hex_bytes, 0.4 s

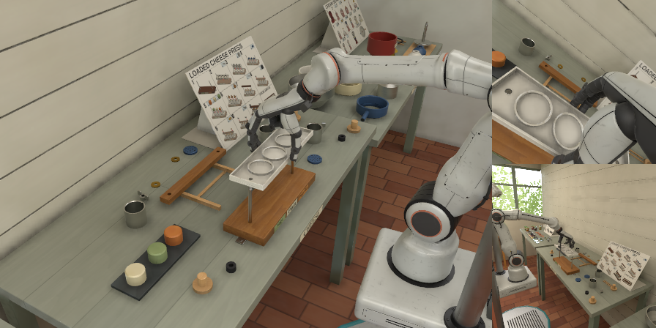R 80 738 1156, 1 100 -1, -88 1 48, 94, tips 22 9 177, 34 125 179, 9 124 178, -14 61 79, -31 59 72. Camera 1772, 0 56 83, 100 0 0

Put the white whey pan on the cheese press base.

8048038498008008006A8800800800800800800800800800800800800800800800
